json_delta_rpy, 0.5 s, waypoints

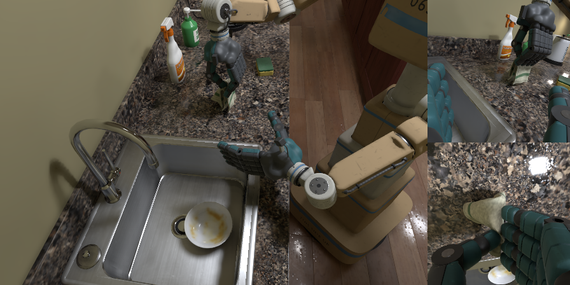R 504 -416 990, 1 13 -99, -60 79 9, 0, tips 0 -11 176, 43 14 182, 14 14 182, -14 14 182, -43 14 182. L 594 -168 989, 0 -99 -11, -97 -2 23, 156, tips 0 97 180, 43 -93 183, 14 -93 183, -14 -93 183, -43 -93 183. Camera 974 258 1650, -32 -56 -77, -81 58 -8

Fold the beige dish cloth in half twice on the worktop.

{"right": {"position": {"x": 15.3, "y": -18.4, "z": -10.8}, "rotation": {"roll": -0.6, "pitch": 0.3, "yaw": 0.1}, "thumb": {"thumb_x": 0.0, "thumb_y": 10.5, "thumb_z": -4.8}, "index": {"index_x": 0.0, "index_y": -5.2, "index_z": -2.1}, "middle": {"middle_x": 0.0, "middle_y": -5.2, "middle_z": -2.1}, "ring": {"ring_x": 0.0, "ring_y": -5.2, "ring_z": -2.2}, "little": {"little_x": 0.0, "little_y": -5.2, "little_z": -2.1}}, "left": {"position": {"x": -0.7, "y": -0.5, "z": 0.3}, "rotation": {"roll": 0.0, "pitch": 0.0, "yaw": -0.1}}}
